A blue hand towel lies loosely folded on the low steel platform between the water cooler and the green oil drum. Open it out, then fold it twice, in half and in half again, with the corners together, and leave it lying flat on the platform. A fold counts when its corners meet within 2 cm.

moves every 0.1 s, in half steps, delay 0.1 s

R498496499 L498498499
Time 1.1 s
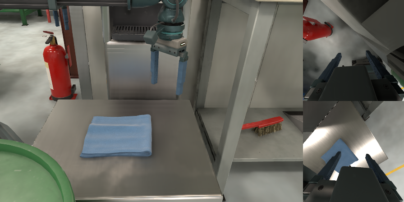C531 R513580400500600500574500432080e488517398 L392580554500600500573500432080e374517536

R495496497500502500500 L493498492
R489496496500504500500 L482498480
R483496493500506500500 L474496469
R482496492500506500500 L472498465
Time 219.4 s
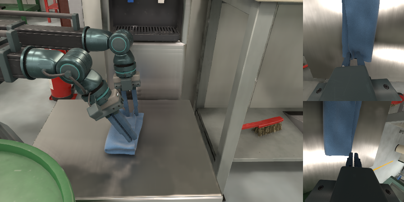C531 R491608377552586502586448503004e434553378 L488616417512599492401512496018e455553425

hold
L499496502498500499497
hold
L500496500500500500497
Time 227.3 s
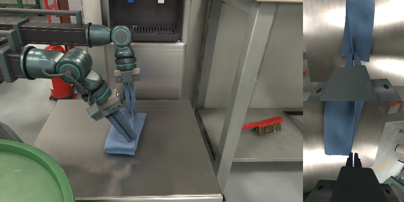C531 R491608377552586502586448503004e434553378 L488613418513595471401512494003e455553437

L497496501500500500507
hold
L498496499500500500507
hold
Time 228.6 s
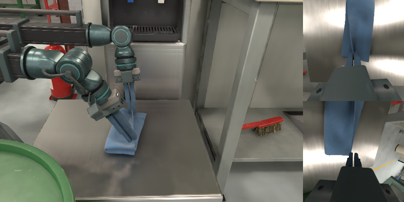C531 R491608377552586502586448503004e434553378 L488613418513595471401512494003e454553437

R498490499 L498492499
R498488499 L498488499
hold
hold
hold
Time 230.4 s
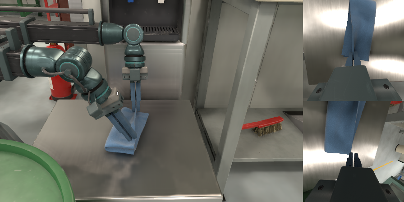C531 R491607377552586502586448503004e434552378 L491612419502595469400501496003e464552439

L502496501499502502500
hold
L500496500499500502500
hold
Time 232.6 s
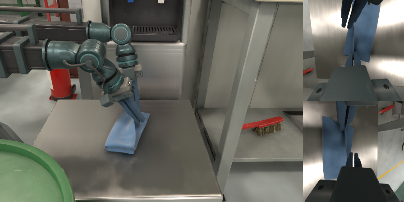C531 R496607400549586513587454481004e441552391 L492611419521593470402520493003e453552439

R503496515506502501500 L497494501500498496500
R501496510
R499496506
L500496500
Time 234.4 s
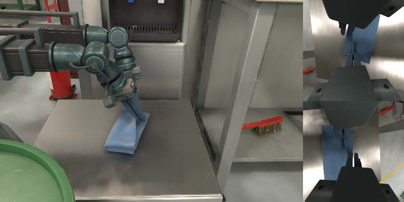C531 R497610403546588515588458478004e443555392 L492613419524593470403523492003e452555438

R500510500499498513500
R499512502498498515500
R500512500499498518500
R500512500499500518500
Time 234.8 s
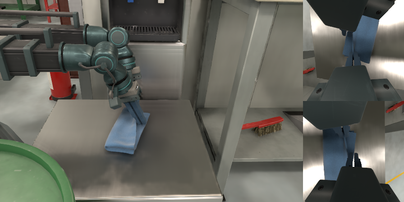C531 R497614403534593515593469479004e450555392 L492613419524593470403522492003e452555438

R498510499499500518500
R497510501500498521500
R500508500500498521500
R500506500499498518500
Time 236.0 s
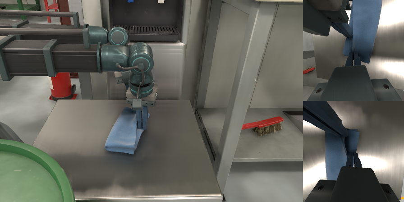C531 R497617403502599514598501481004e471555393 L492613419524593470403523492003e452555438

hold
R500498500500500500500
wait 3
L502496501
L503496499
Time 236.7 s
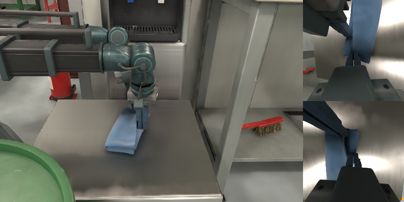C531 R497617403501599514598502481004e471555393 L492613419524593470403523492003e452555438

L505496499
L505496499
L507496500
L506496501
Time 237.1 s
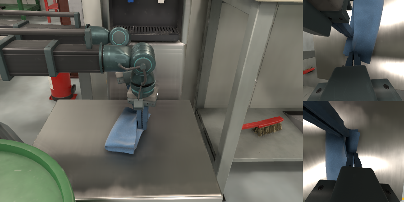C531 R497618403501599514598502481004e471555393 L493613419524593470403523492003e453555438

L506496501
L506496501
L505496499
L504496500
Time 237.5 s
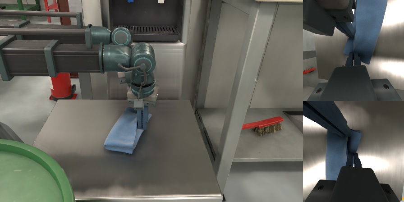C531 R497618403501599514598502481004e471555393 L495613419524593470403522492003e455555438

L504496500
hold
hold
L500496500
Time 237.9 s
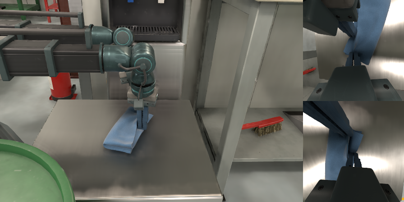C531 R497618403501599514598502481004e471555393 L496613419524593470403522492003e455555438

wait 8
R498500499 L498500499
hold
hold
hold
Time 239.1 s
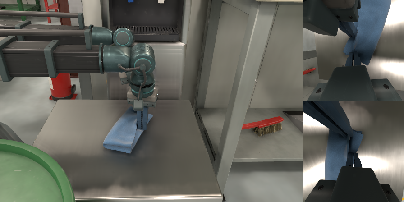C531 R497618403501599514598502481004e471555393 L495614419524593470403523492003e455555438

L502498501501502498500
L502498501501504498500
L503498499502506497500
L504496498502508497500
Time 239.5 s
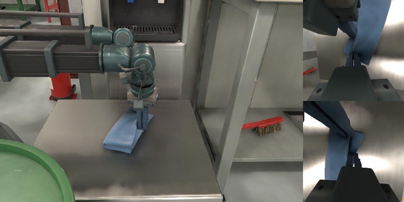C531 R497618403501599514598502481004e471555393 L496614419524593471403524495003e456555438

L504496498502510497500
L504498498502510497500
L504498498502510497500
L505498496503510495500
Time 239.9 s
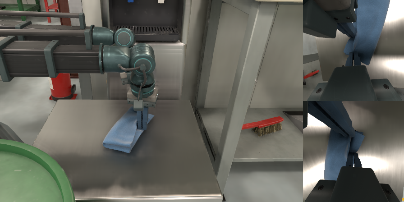C531 R497618403501599514598502481004e471555393 L497614418524593471403525501003e457555438

L504498498503512495500
L504498498502512497500
L504498498501508498500
L503498499502506497500
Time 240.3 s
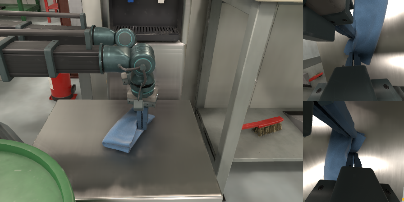C531 R497618403501599514598502481004e471555393 L498614418524593470404528510003e458555437

L502498501
L502498501501504498500
hold
hold
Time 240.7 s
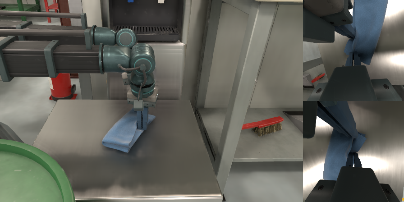C531 R497618403501599514598502481004e471555393 L498614418524593471405529513003e458555437

hold
L500496500498500499515
L500496500498500499507
hold
L498498499
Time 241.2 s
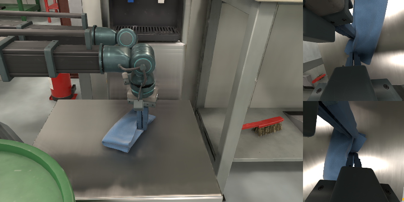C531 R497618403501599514598502481004e471555393 L498613418524592470405529513013e458555437

hold
L500498500
L503498499500500500516
L505498499
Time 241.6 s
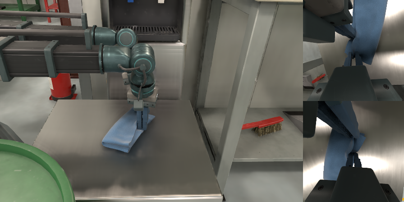C531 R497618403501599514598502481004e471555393 L499613418524592470405529513010e459555437

L505498499500500500524
L507498500
L510498499500500500509
L510498499
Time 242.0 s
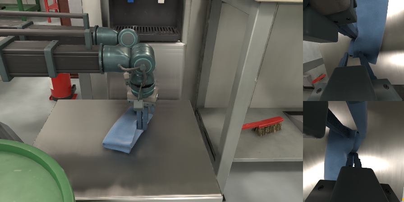C531 R497618403501599514598502481004e471555393 L500614417524593470405528513040e460555437

L508498498
L508498498
L508498498
L505496499
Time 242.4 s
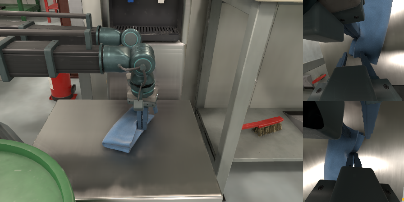C531 R497618403501599514598502481004e471555393 L502614417524593470405528513040e462555437

L503496499
hold
hold
L500498500
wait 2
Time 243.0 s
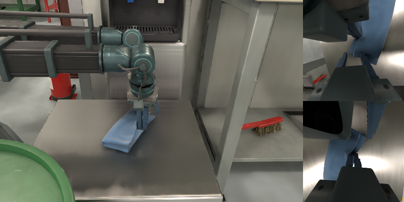C531 R497618403501599514598502481004e471555393 L503614417524593470405528513040e463555437

R500492500 L500492500
R500480500e497482501 L500478500e498482499
R498462499e497466501 L500462500e498466499
R497450501e497456501 L497450501e497456501
R497452501e498456499 L497452501e498456499
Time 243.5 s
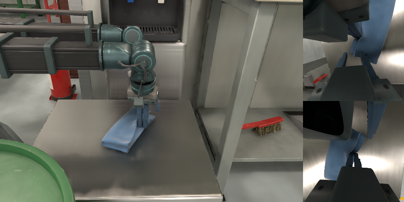C531 R497613403501599514598501481004e471549393 L503609417524593470405528513040e463549437

R500464500e500468500 L498464499e498468499
hold
hold
hold
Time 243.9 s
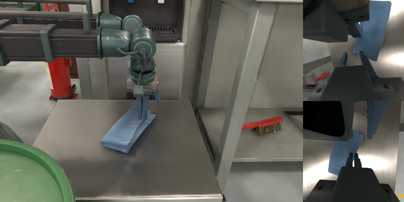C531 R497608403501599514598501481004e471545393 L503604417524593470405528513040e463545436

hold
R498496499500502496500 L497498501502502501490
R498496499499504490500 L497500501504504500500
R498494499499508486500 L496500500506506501500
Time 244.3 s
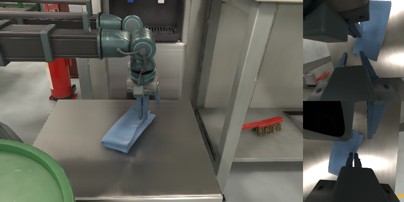C531 R497608403505599514598498480004e469545393 L503604417523593471405528514040e463545436

R499494497499508486500 L494502499507508504500
R499492497498510483500 L494502499507510504500
R499492497498510480500 L494502499509510505500
R499488497498512480500 L493502500509510505500
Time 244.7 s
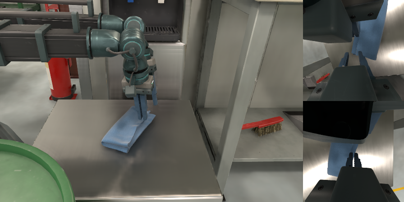C531 R497608402516598512596488474004e461545393 L502605417519595474405525521030e465545434

R500488496498512480500 L493502500509510505500
R502484497499512478500 L495502501509512505500
R500482496499510478500 L496502500509512505500
R500482496498510480500 L496502500509510505500
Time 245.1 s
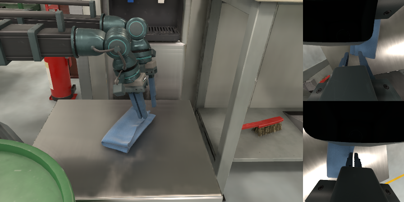C531 R498606401531595509591474467004e452545394 L501606417514597479407520530030e467545431

R499482497499510481500 L494500499510510503500
R501482498499510481500 L494500499510510503500
R498482499498510483500 L496500500507508504500
R498482499499508486500 L496498500507506504500
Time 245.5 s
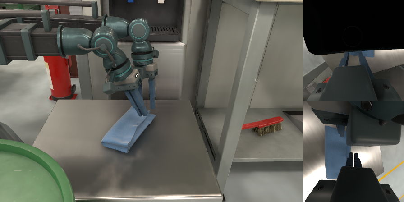C531 R498603401543590506584462461004e445546395 L500607417510598484409515538030e469546428

R499484497500506488500 L496498500505506503500
R499490497500504493500
R500494500
hold
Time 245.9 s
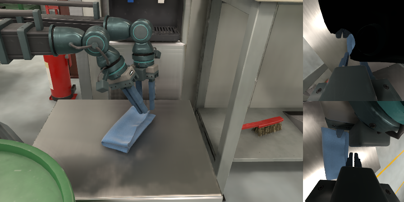C531 R498601400549587503579456458004e442546396 L500608417507599487410512541030e470546427

hold
hold
R498506499e500510500 L497506501e501510498
R498518499e500522500 L497520501e501522498
R498528499e500532500 L500528500e501532498
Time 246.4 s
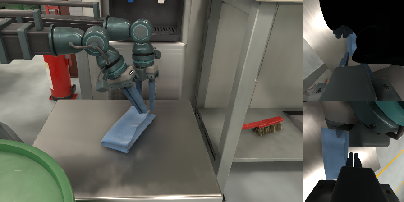C531 R498602400550587503579456458004e442548396 L499609417507599487410512541030e470548427

R497522501e500526500 L500522500e501526498
hold
hold
hold
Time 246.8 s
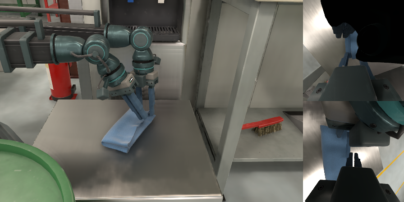C531 R498606400550587503579456458004e442551396 L500613417507599487410512541030e470551427

R500496500
hold
R498498499 L498498499
R498504499e500508500 L498504499e501508498
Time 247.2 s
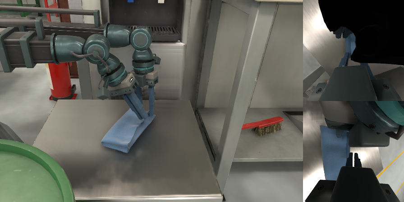C531 R498606400549587503579456458004e442551396 L499613417507599487410512541030e470551427

R498512499e500516500 L498512499e501516498
R500512500e500516500 L500512500e501516498
hold
hold
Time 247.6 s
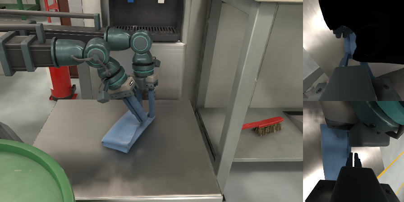C531 R498609400550587503579456458004e442553396 L500616417507599487410512541030e470553427

hold
L497496501500500500497
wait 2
L500496500
hold
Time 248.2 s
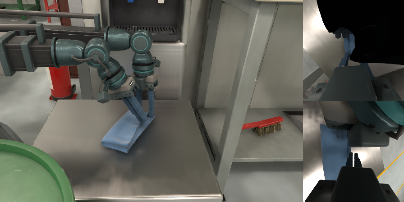C531 R498608400550587503579456458004e442553396 L499616417507599487410512541027e470553427

L500496500500500500497
hold
hold
L498496499501500498497
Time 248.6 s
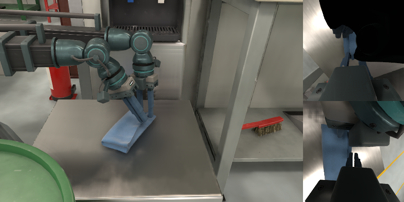C531 R498608400550587503579456458004e442553396 L499616417507599487409512541025e470553427

hold
hold
hold
L500496500500500500497
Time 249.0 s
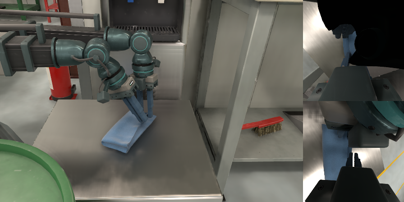C531 R498608400550587503579456458004e442553396 L499616417507599488410512541022e470553427

hold
L500496500500500500497
hold
hold
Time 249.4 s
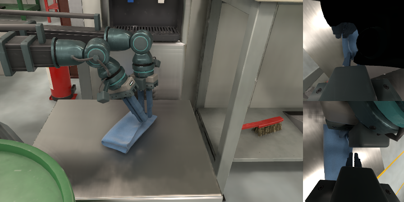C531 R498608400550587503579456458004e442553396 L499616417507599488410512541016e470553427

hold
L499496502498500499497
hold
hold
hold
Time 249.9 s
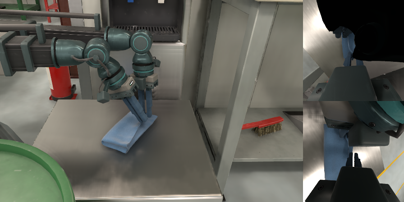C531 R498608400550587503579456458004e442553396 L499616417507599487410512541013e470553427

hold
L498496499
L498496499500500500504
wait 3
L500496500500500500497
hold
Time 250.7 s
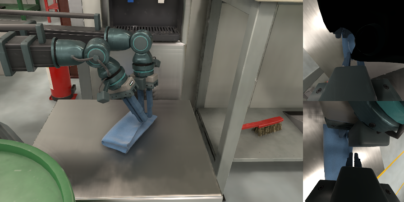C531 R498608400550587503579456458004e442553396 L500616417507599487410512541017e470553427

hold
hold
L498496499501500498497
hold
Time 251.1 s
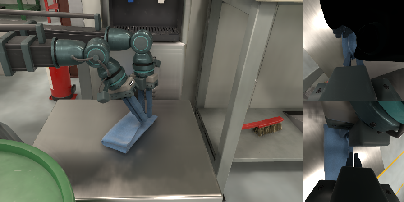C531 R498608400550587503579456458004e442553396 L499616417507599487410512541011e470553427

hold
hold
L499496502500500500497
L499496502500500500507
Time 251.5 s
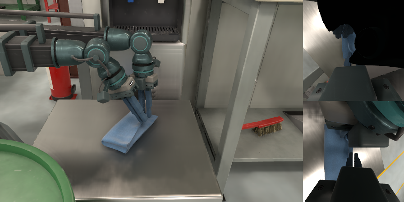C531 R498608400550587503579456458004e442553396 L499616417507599487410512541006e470553427

hold
hold
L500496500500500500497
hold
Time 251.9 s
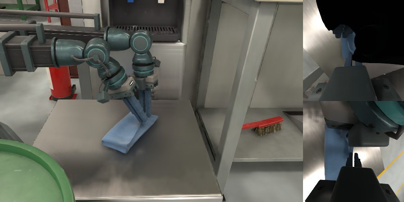C531 R498608400550587503579456458004e442553396 L500616417507599487410512541008e470553427

L498496499500500500497
hold
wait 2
L500496500497500501500
L500494500492500502500
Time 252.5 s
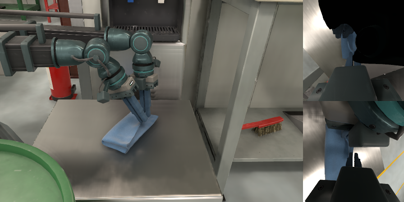C531 R498608400550587503579456458004e442553396 L499616417507599487410512541003e470553427

L499492502488502505500
L497490501486502504500
L498488499483500502500
L498486499482500499500
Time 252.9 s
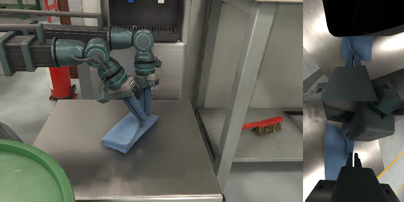C531 R498608400549587503579456458004e442553396 L499615417504598478410513541003e471553433

L499486502483500497500
L500486500483500497500
L500486500486500496500
L500486500487500495500
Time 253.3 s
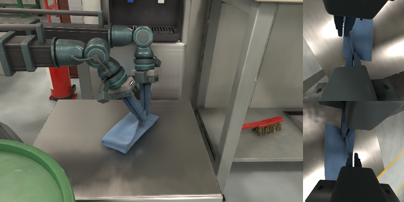C531 R498608400549587503579456458004e442553396 L500612417506594466410520538003e471553439

L498486499490500494500
L498490499493500496500
L498492499495498497500
hold
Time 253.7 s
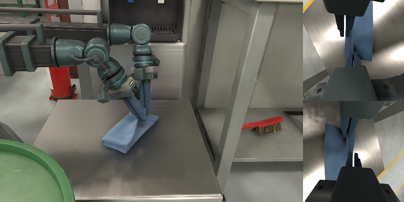C531 R498608400549587503579456458004e442553396 L500611417509591461410525537003e469553442

hold
hold
R499498502501500503500
R501502503502502504500
